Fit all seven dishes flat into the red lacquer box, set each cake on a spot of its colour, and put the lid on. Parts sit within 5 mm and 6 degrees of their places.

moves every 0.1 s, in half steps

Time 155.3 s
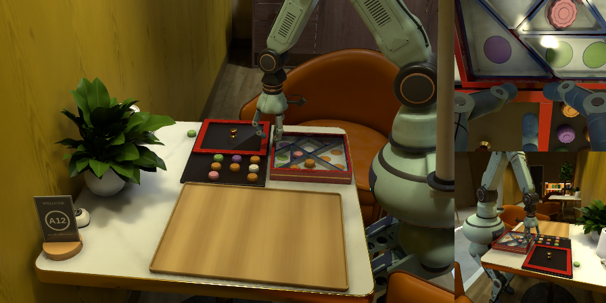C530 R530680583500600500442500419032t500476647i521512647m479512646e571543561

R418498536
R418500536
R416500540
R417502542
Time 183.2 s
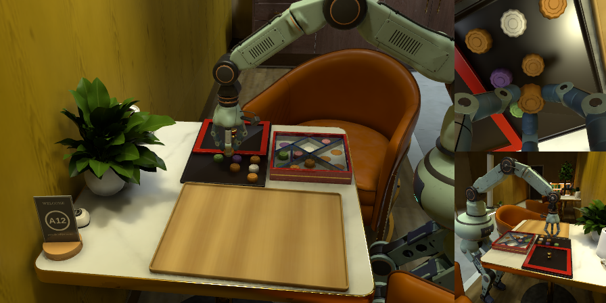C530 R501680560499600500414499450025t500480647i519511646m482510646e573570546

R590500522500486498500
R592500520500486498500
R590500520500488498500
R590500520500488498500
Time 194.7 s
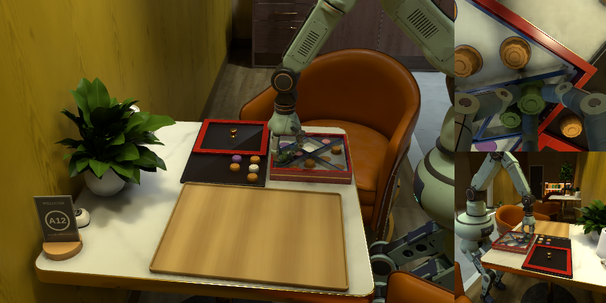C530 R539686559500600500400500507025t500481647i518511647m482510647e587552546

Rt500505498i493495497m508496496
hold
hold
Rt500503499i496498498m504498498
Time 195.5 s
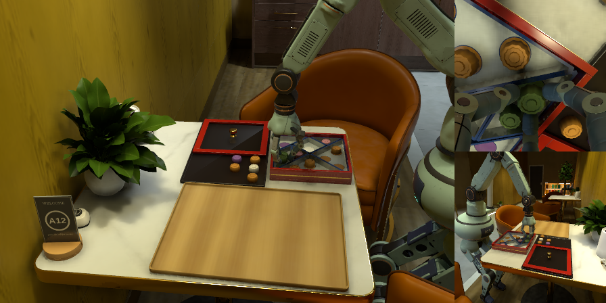C530 R539686559500600500400500507029t500478647i521512647m481511647e587552546

Rt500498500i500501500m498501500
Ri499500500
hold
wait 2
R500488500m501500500
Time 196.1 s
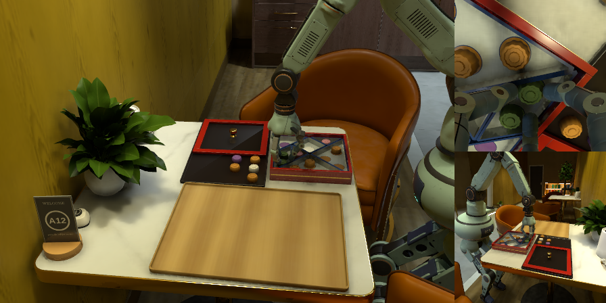C530 R539686559500600500400500507032t500476647i521512647m479512647e587552546

R498476500
R482474499502494500500
R460476497500488500500
R438486495500482500500
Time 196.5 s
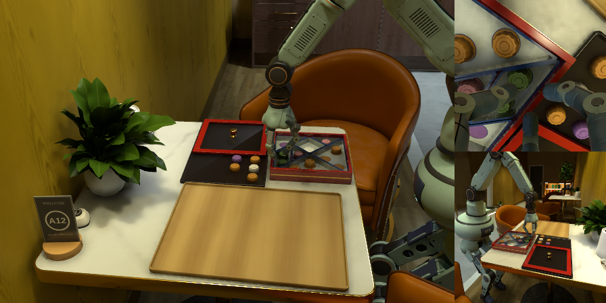C530 R533681558500600500400500501031t500476647i521512647m480512647e588551545

R422496494500476500500
R416500493500472500500
R418500494500472500500
R418500494500474502500
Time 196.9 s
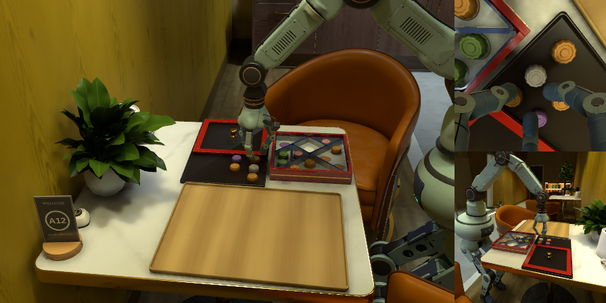C530 R515680557500600500402500481031t500476647i521512647m480512647e581559544

R418504494500474502500
R436518495500480502500
R460530495500488502500
R480534499
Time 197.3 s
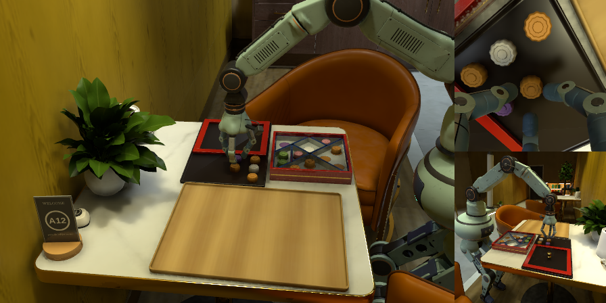C530 R503685556500600499405500469031t500476647i521512647m480512647e573570544

R494530501
R500518500
hold
hold
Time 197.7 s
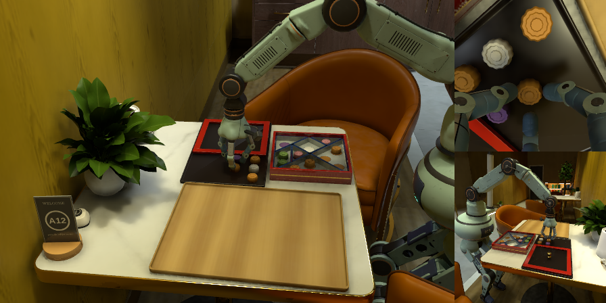C530 R503688556499600499405499469031t500476647i521512647m480512647e571573544

hold
R500504502t500497500i502501500m497501500
R500508502
R500514502i502501500
R498516500
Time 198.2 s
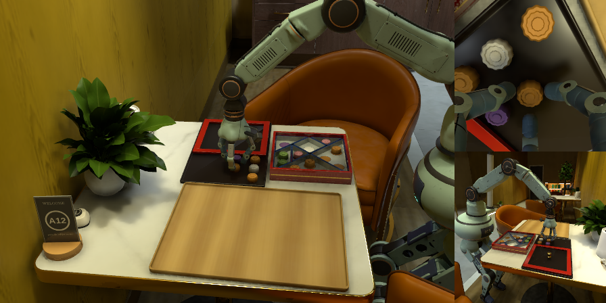C530 R503690556499600499405499469036t500474647i522513647m477513647e571574544

R498512500
R500508500
hold
R500502500
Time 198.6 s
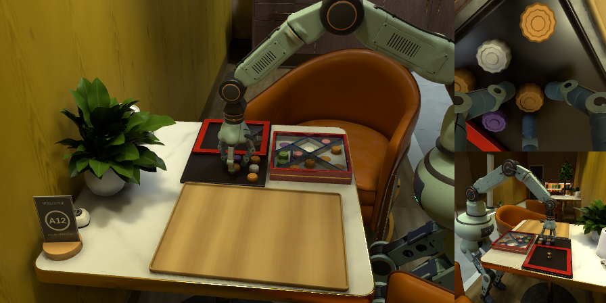C530 R503692556499600499405499469037t500473647i523513647m477513647e570575545

hold
hold
R500502500
R500504502
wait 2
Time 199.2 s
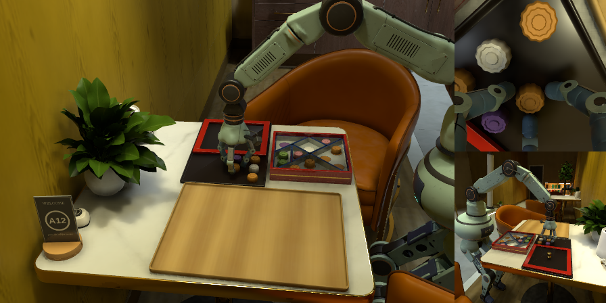C530 R503692556499600499405499469037t500473647i523513647m477513647e570576545

hold
Rt500506500i495497500m505497500
hold
Rt500506500i495497500m505497500
Rt500506500i495497500m506497500
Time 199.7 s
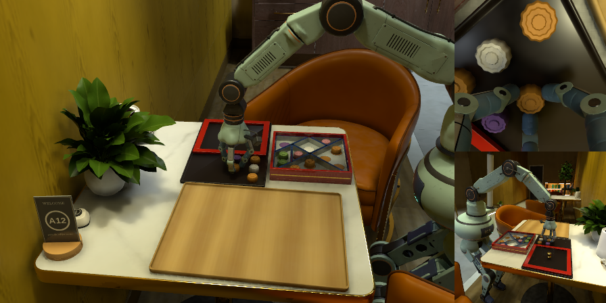C530 R503692556499600499405499469027t500479647i519511647m481511647e570576545

Rt500501499i499499499m506497499
Rt500504498i495497498m504497498
Rt500507496i491494495m508495495
Rt500506498i493496497m505497497
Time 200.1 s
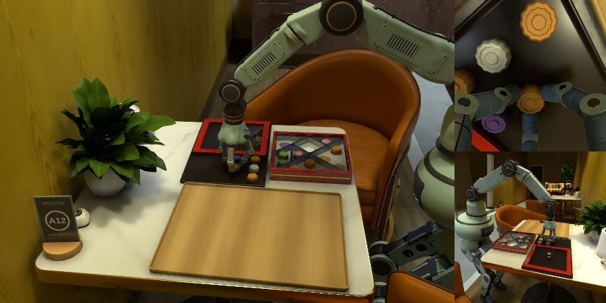C530 R503692556499600499405499469025t500480647i518511647m483510647e570576545

Rt500505498
hold
hold
R502486498
R502472498
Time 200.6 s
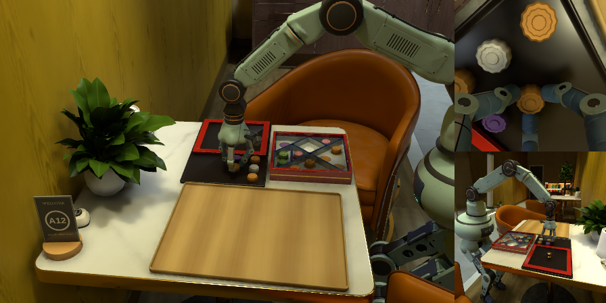C530 R503691556499600499405499469025t500480647i518511647m482510647e570575545

R502456498500498500500
R510448500500496500500
R540458501500490498500
R573476501500484498500
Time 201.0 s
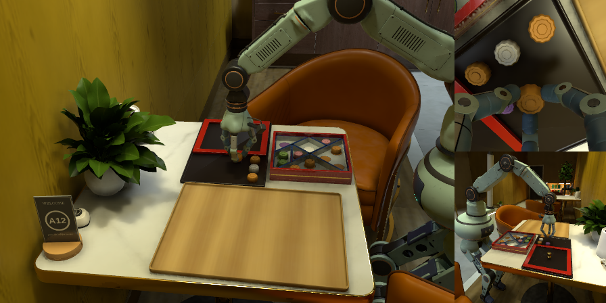C530 R505683556499600500406499466025t500480647i518511647m482510647e575567544

R591486502500480500500
R593492502500480500500t500506498m506496497
R595496501500480498500i492495497m507496497
R593500500500480498500i492495496
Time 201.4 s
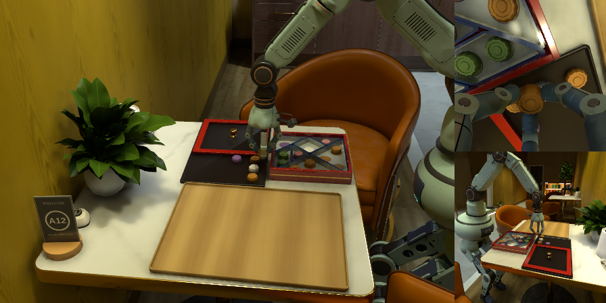C530 R524680556499600500412499453025t500480647i518511647m482510647e585554544

R591500500500478498500
R591500502500478498500
R591500502500480498500
R589502499500480498500
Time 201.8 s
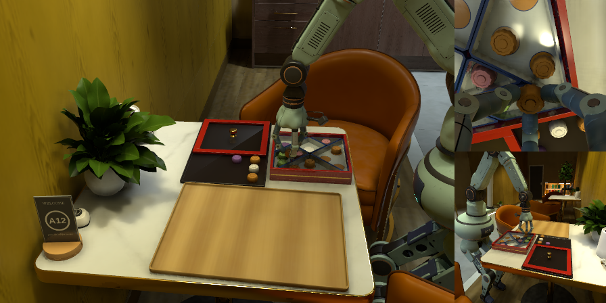C530 R547680556499600500422499438024t500480647i518510647m482510647e595545544

R593502500500480500500
R593500500500480500500
R595498501500480498500
R593500500500480498500
